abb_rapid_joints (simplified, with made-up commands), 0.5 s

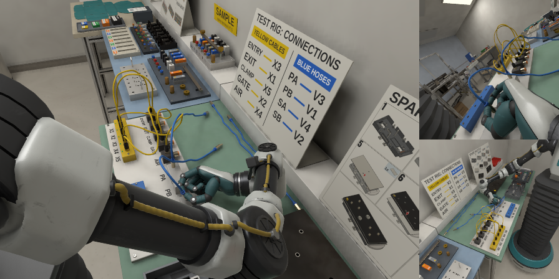R joints 4 43 65 122 -95 -29, 310 -307 912, -45 84 -30, 87 49 7, 0, tips 20 36 106, 19 55 108, 6 45 62, -10 43 56, -22 41 51. Torso joints 446. Base. Camera -157 -351 1480, 77 -4 -64, -6 -100 0
MoveAbsJ [4.4,43.3,65.0,121.8,-94.6,-28.8], v10, fine, tool0;
g_MoveTo 0.0;
Set_thumb [19.9,35.7,105.9];
Set_index [18.9,55.4,107.9];
Set_middle [6.4,44.7,62.4];
Set_ring [-10.0,43.3,56.2];
Set_little [-21.8,41.4,50.8];
Set_torso [445.9];
Set_base [0.0,0.0,0.0];

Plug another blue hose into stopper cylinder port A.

MoveAbsJ [6.7,42.8,61.2,120.3,-96.6,-29.8], v40, fine, tool0;
Set_thumb [20.3,55.6,91.8];
Set_index [23.3,35.9,93.1];
Set_middle [6.5,44.8,62.4];
Set_ring [-10.1,43.5,56.2];
Set_little [-21.4,41.4,50.8];
